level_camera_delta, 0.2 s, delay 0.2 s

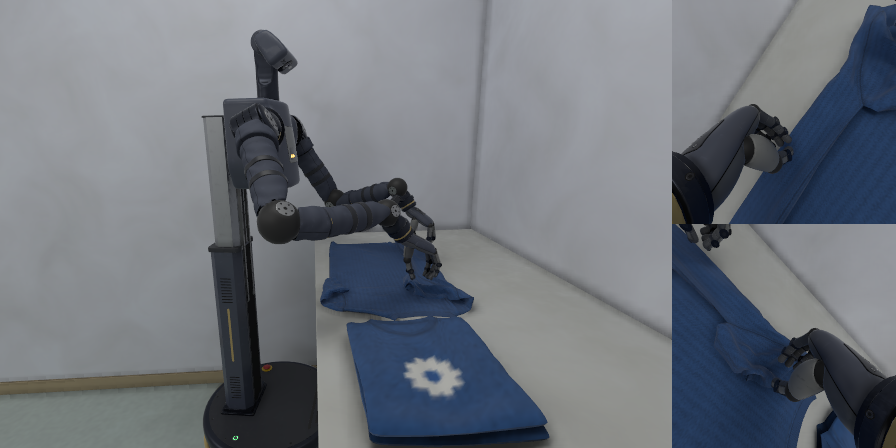R 235 378 954, 4 100 1, 97 -4 25, 26, tips 15 27 124, 21 68 125, 4 68 125, -13 68 122, -28 70 109. L 300 370 1223, -5 100 3, -92 -6 38, 6, tips 16 -39 122, 21 -58 125, 4 -61 125, -13 -62 122, -28 -64 109. Base. Camera 447, 0 23 97, 100 2 0

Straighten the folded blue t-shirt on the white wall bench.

R507520503500511500501t500500500i500500500m500500500r500500500l500500500 L507509441502514507508t499506502i500496501m500500501r500500499l500500500 B500500500
